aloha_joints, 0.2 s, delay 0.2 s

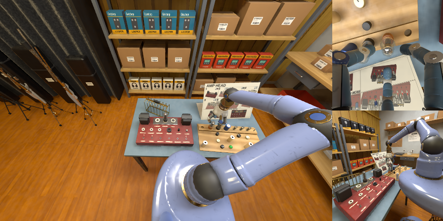R joints 75 52 66 112 -57 58 -22, 443 -195 128, 0 0 -100, 76 65 0, 51, tips 0 -33 146, 29 16 147, -29 17 147. Torso joints 595. Base. Head 0 52. Camera 15 151 792, 61 0 -79, 0 -100 0
[1.314, 0.900, 1.152, 1.949, -1.003, 1.017, -0.379, 0.36, 0.000, -0.033, 0.146, 0.029, 0.016, 0.147, -0.029, 0.017, 0.147, 0.595, 0.000, 0.000, 0.000, 0.001, 0.909]

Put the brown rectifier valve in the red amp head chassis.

[1.259, 0.973, 1.059, 1.955, -1.098, 0.949, -0.321, 0.36, 0.000, -0.033, 0.146, 0.030, 0.017, 0.147, -0.029, 0.016, 0.147, 0.595, 0.000, 0.000, 0.000, 0.001, 0.909]
